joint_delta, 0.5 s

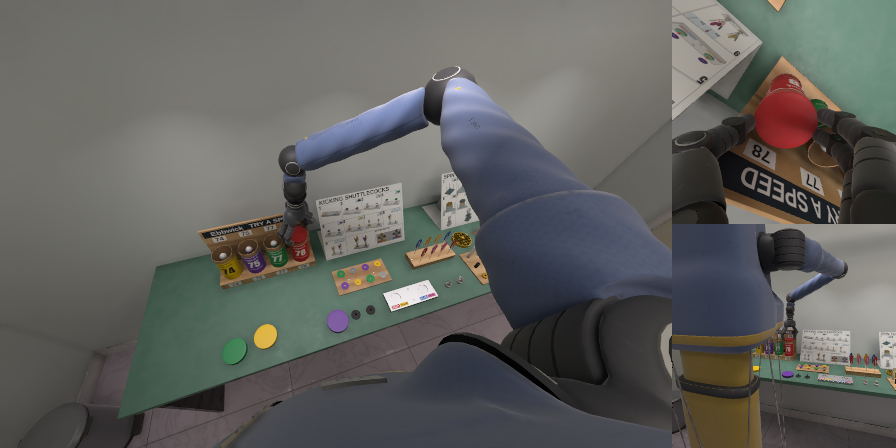R joints 93 26 -116 102 -60 -8 39, 754 -51 204, 12 8 -99, -58 81 0, 78, tips 0 -49 176, 15 51 178, -15 51 178. Torso joints 899. Base. Camera 133 -29 932, 63 -20 -75, -30 -95 0

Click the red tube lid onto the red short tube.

R496498499495502499497485t500514498i500488499m500489499 B500500500
